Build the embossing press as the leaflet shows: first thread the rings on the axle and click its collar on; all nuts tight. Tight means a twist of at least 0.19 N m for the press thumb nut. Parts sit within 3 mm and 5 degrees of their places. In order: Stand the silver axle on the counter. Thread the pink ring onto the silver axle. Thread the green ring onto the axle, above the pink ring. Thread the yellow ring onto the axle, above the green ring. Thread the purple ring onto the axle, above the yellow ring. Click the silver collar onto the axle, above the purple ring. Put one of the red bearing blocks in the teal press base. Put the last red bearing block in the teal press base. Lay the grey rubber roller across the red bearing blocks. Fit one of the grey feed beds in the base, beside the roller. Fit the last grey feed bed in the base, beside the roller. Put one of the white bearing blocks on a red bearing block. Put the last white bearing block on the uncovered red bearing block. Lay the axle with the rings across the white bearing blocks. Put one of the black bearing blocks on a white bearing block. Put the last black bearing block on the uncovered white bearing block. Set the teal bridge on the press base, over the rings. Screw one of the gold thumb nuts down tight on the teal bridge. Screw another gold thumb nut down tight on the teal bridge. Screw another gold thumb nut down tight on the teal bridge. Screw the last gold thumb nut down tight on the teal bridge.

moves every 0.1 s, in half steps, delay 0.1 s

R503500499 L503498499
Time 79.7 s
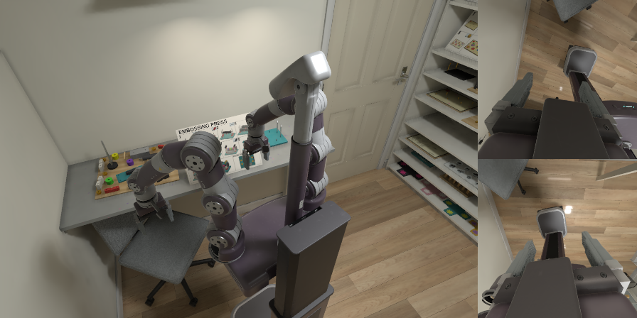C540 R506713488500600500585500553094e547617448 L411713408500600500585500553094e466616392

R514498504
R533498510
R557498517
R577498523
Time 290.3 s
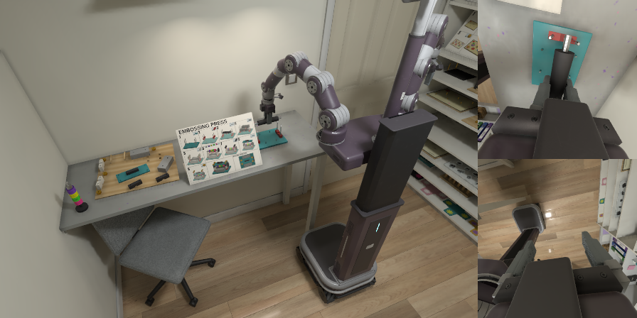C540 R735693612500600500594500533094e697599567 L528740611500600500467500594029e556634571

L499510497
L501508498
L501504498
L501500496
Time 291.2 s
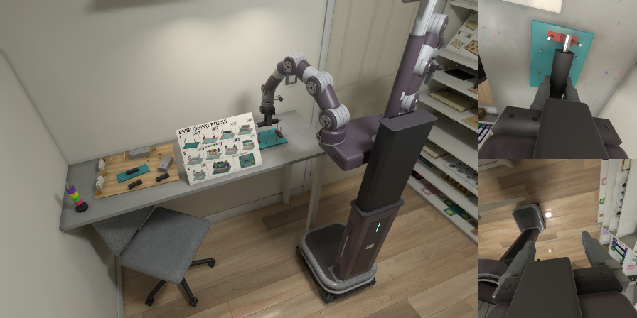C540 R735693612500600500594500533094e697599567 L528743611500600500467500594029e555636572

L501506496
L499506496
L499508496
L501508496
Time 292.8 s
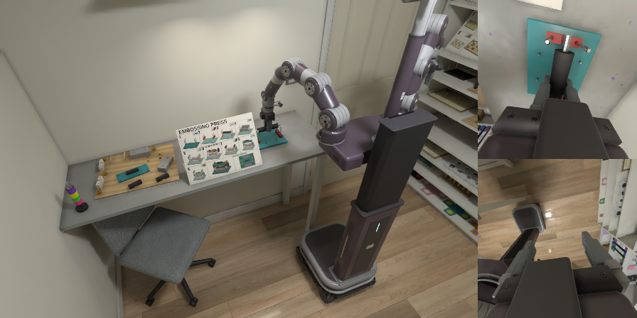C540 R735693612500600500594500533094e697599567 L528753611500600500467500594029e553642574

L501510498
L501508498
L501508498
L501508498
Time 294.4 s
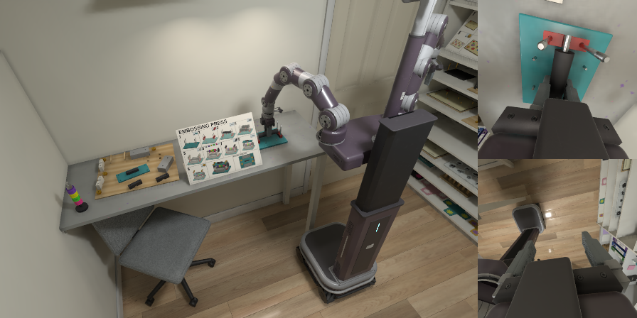C540 R735693612500600500594500533094e697599567 L528762611500600500467500594029e552649576

L501500498
hold
hold
hold
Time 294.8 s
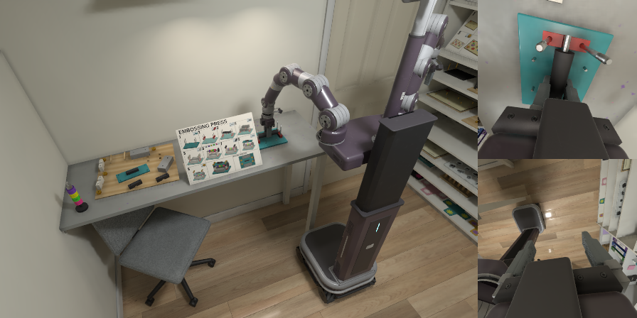C540 R735693612500600500594500533094e697599567 L528763611500600500467500594029e552650577

hold
L501498496
L501500496
L501502498
L501502498
L499500497
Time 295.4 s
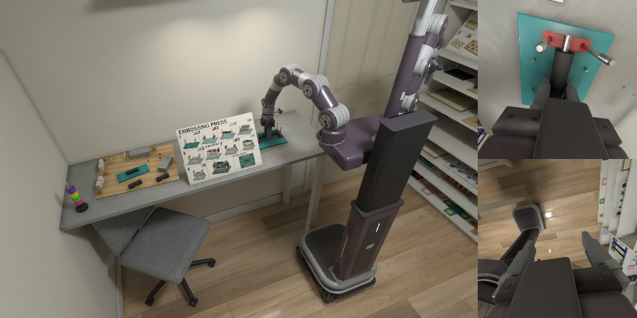C540 R735693612500600500594500533094e697599567 L528764611500600500467500594029e552650577

L499500497
L501502498
L501502498
L501500498
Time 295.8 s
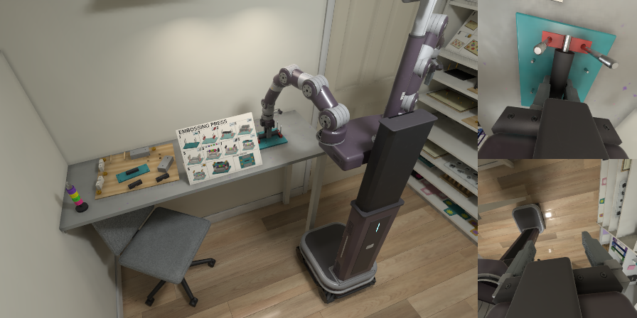C540 R735693612500600500594500533094e697599567 L528765611500600500467500594029e551651577

L501500498
L501502498
L501502498
L501502498
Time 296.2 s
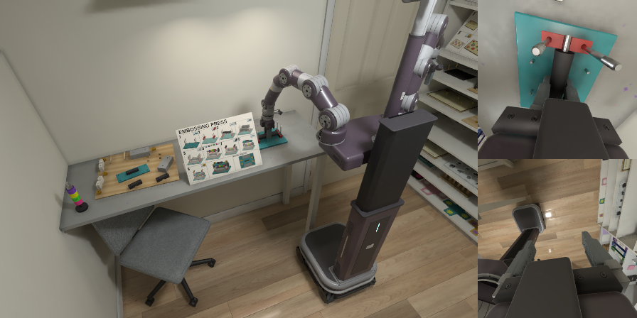C540 R735693612500600500594500533094e697599567 L528766611500600500467500594029e551652577

L501504496
L501498498
hold
hold
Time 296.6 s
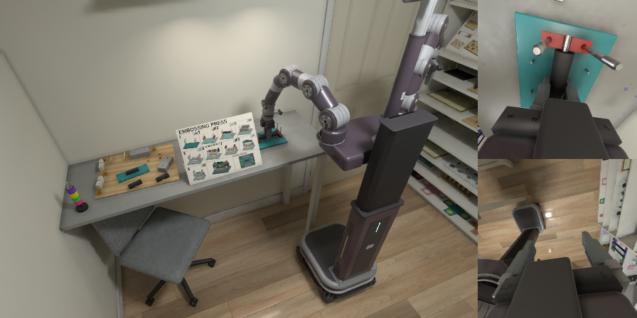C540 R735693612500600500594500533094e697599567 L528766611500600500467500594029e551652577

hold
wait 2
L501498496500500500515
hold
hold
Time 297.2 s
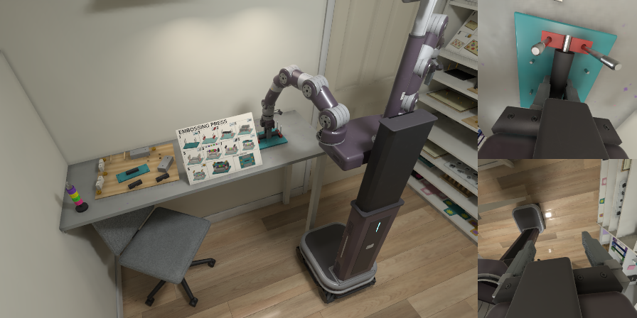C540 R735693612500600500594500533094e697599567 L528766611500600500467500594044e552652577

hold
hold
L501494498
L501490498
L501484498
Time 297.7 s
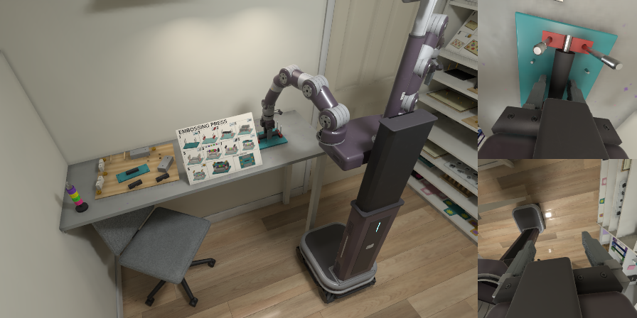C540 R735693612500600500594500533094e697599567 L528765611500600500467500594044e552651577

L501476498
L501466498
L499460497
L499456497
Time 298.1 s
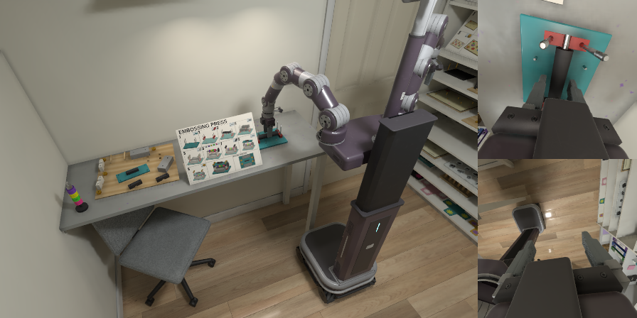C540 R735693612500600500594500533094e697599567 L528759611500600501467499594044e553646575

L501454498
L500454500
L498456499
L498456499
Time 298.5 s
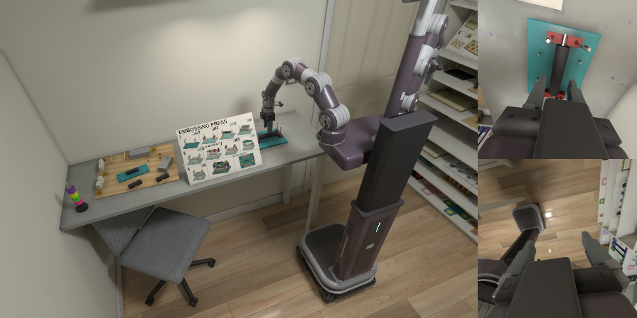C540 R735693612500600500594500533094e697599567 L528749611500600501467499594044e555639573

L501456498
L501456498
L501460498
L501476498
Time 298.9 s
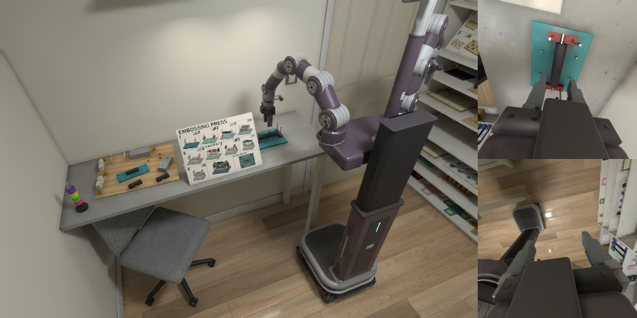C540 R735693612500600500594500533094e697599567 L528740611500600501467499594044e556633570

hold
L499498497
hold
hold
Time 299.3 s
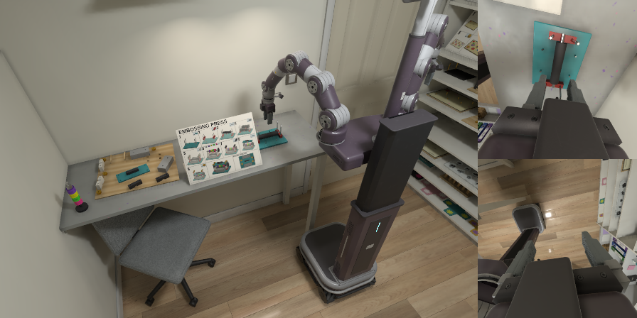C540 R735693612500600500594500533094e697599567 L528738611500600500467500594044e557632570

L501498496500502500504
L504496489500508500500
L507492479500516500503
L508488469500522500500
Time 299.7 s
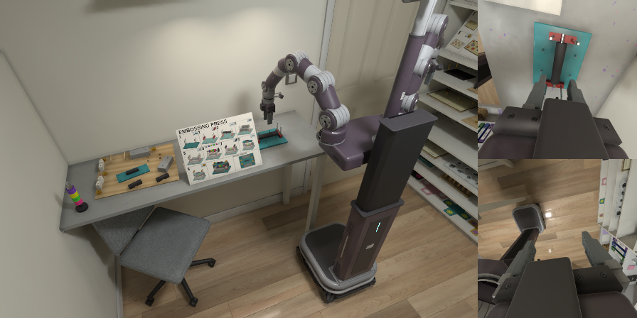C540 R735693612500600500594500533094e697599567 L529738610500600500471500596044e557631569

L508486461500528500505
L509484459500532500500
L509484459498532499500
L509484459498530499500
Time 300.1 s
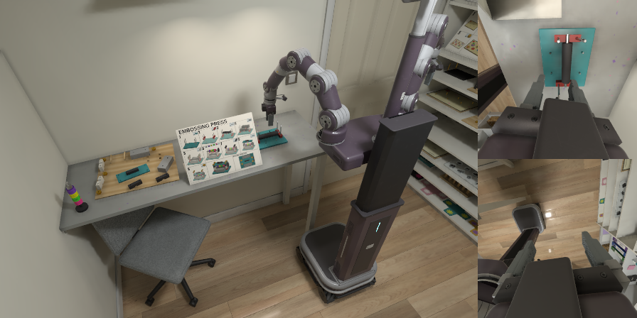C540 R735693612500600500594500533094e697599567 L531735602500600501493499600049e559625563

L511486459500530500503
L511486459500532500500
L509484459498532499500
L510484457498530499500
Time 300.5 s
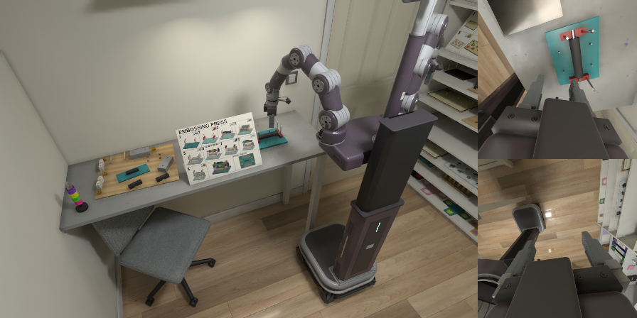C540 R735693612500600500594500533094e697599567 L533732593500600501517499599052e561620558

L511486459498530499504
L511486459500532500500
L510486457500532500500
L512486457498530499500
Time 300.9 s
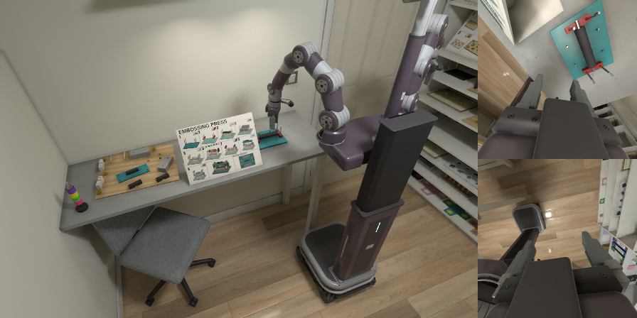C540 R735693612500600500594500533094e697599567 L535729584500600501540499591056e563615551

L511484459498530499504
L511484459498530499500
L511484459498532499500
L509486459500532500500
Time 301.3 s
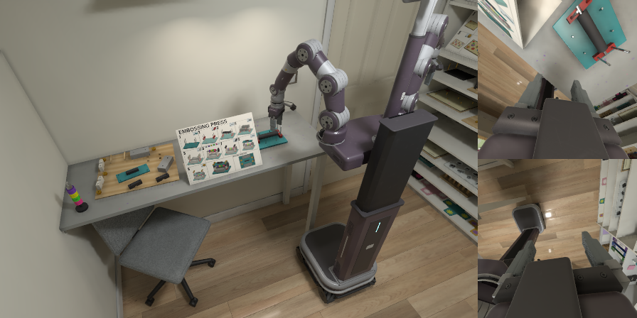C540 R735693612500600500594500533094e697599567 L537726576500600500561500579060e566611545

L509486459500530500504
L509486459498530499500
L510486461498530499500
L510486461500530500500
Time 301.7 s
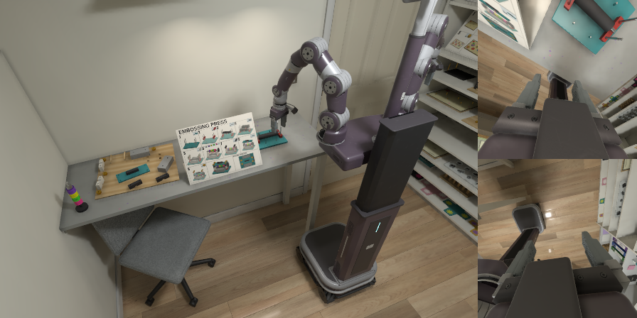C540 R735693612500600500594500533094e697599567 L540723567500600500578500562064e569608539

L511486459500532500503
L511486459498532499500
L508486461498530499500
L505490470498522499500
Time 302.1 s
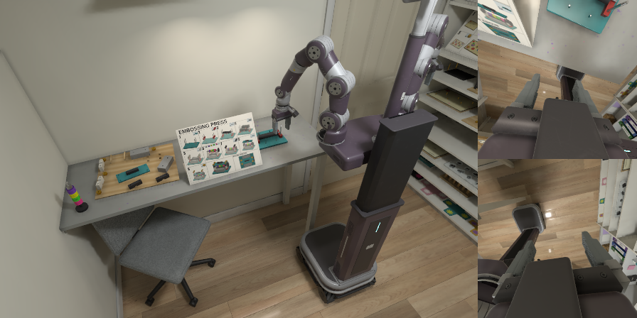C540 R735693612500600500594500533094e697599567 L542720558500600501591500542067e573605533

L504494482498512499500
L501498490498506499500
L499498497500502500504
hold
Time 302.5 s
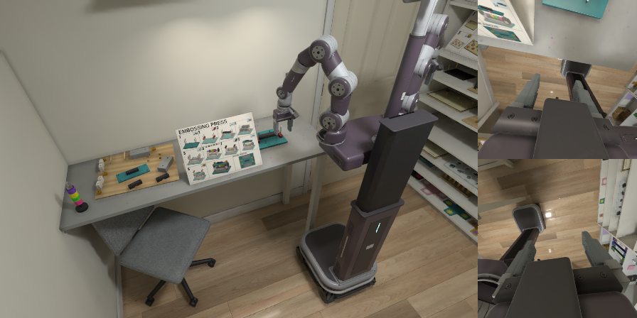C540 R735693612500600500594500533094e697599567 L543719555500600500594500533067e574604531

L500498500500500500497
hold
hold
hold
B500503500
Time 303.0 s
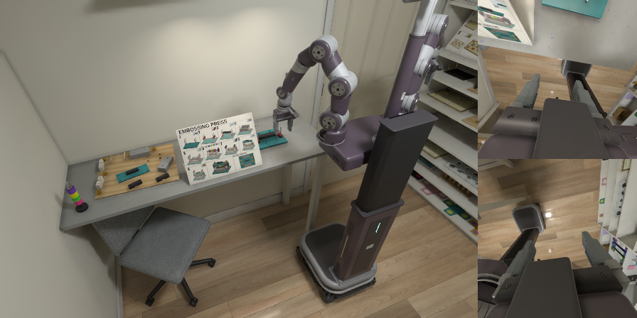C540 R735693612500600500594500533094e697599567 L543718555500600500594500533068e575604531

B501509500
B502515500
B502521500
B502527500
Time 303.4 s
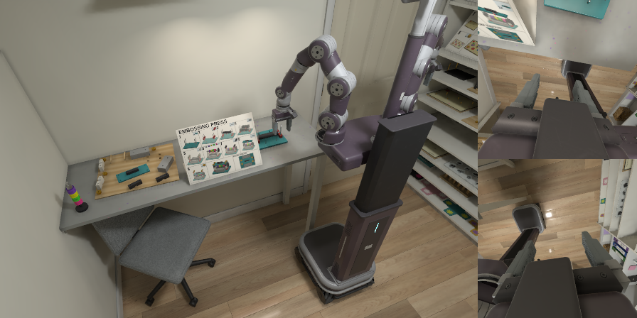C540 R731693611500600500594500533094e691599565 L539718554500600500594500533068e568604530

B503533500
B504539501
B505544501
B505548500
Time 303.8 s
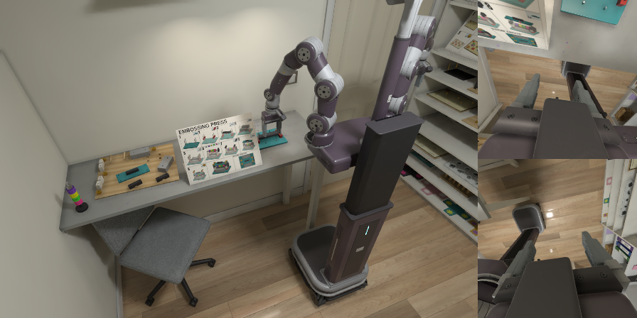C540 R715693608500600500594500533094e675599561 L523718550500600500594500533068e552604526

B505553500
B506557501
B506561501
B506564500
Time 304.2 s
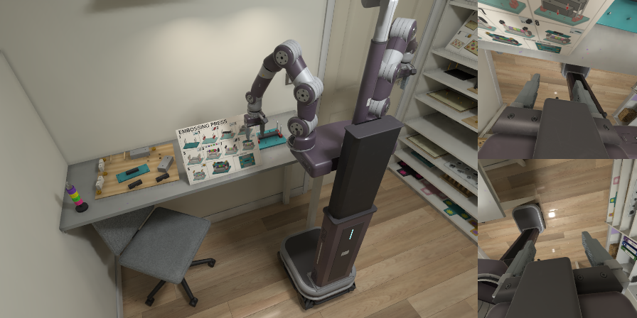C540 R692693602500600500594500533094e650599556 L500718544500600500594500533068e528604520

B507567500
B507569501
B507570501
B507571501
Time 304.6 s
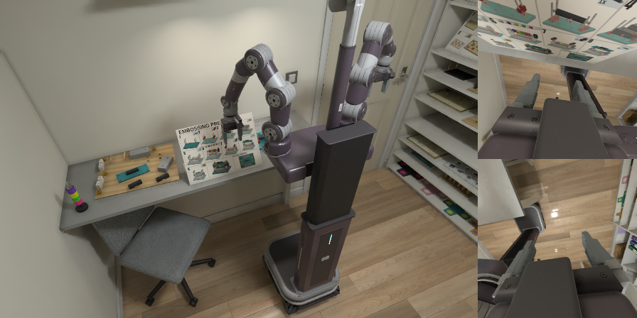C540 R662693595500600500594500533094e621599549 L470718537500600500594500533068e498604513

L499500497 B507572500
B507572500
B507571501
B507570501
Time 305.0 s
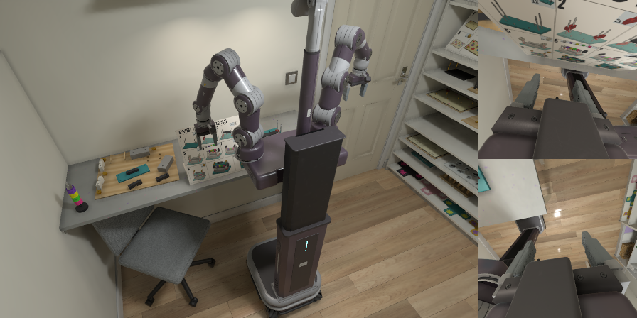C540 R631693587500600500594500533094e590599541 L439719529500600500594500534068e467604505

B507569500
B507566500
B506564501
B506560501
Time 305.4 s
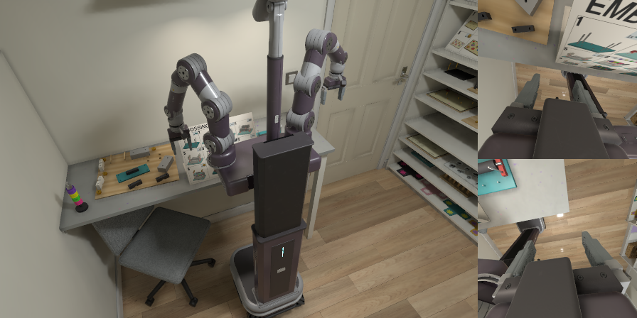C540 R601693580500600500594500534094e561599534 L410719522500600500594500534068e439604497

B506557501
B505553500
B504548500
B504543500
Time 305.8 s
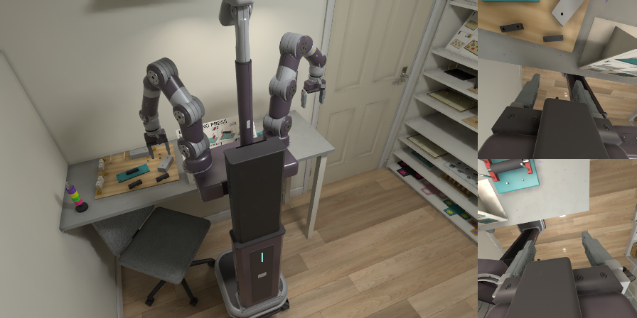C540 R577693575500600500594500534094e538599528 L385719515500600500594500534068e416604492

B504539501
B504533501
B503527500
B502521500
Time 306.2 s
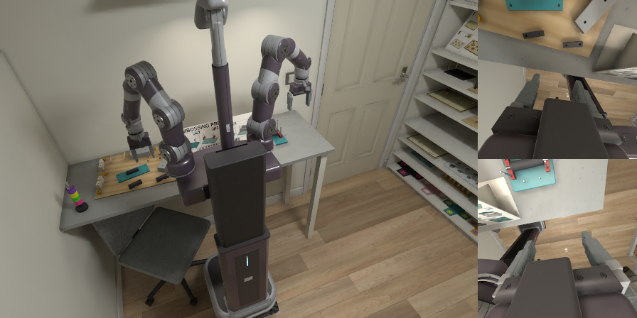C540 R561692571500600500594500534094e523599525 L369719511500600500594499534068e401604488

B501515500
B501509500
hold
hold
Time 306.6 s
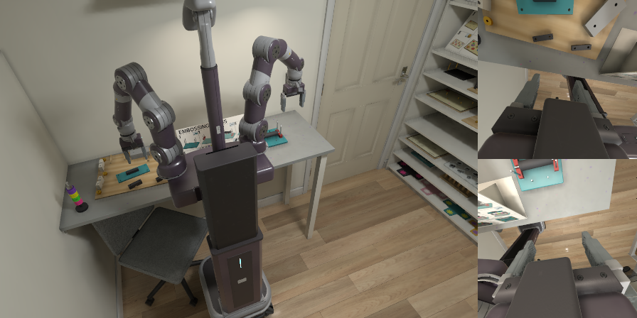C540 R555693569500600500594500534094e519599524 L364719510500600500594500534068e396604487

L510506516500506500500
L515514530500512500500
L519522544500518500500
L524530554500522500500
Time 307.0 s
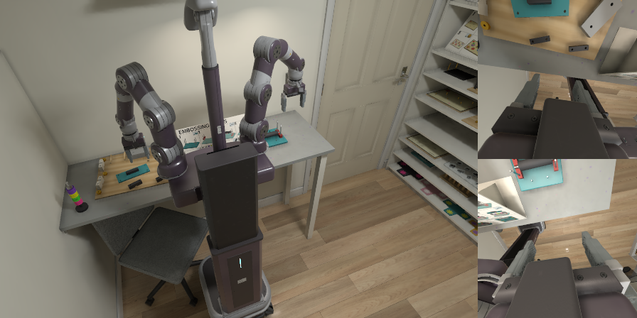C540 R556693569500600500594500534094e519599524 L367721515500600500596500528068e395606491

L529532560502524501500
L530532563502526501500
L528532562503526499500
L526532561503524499500
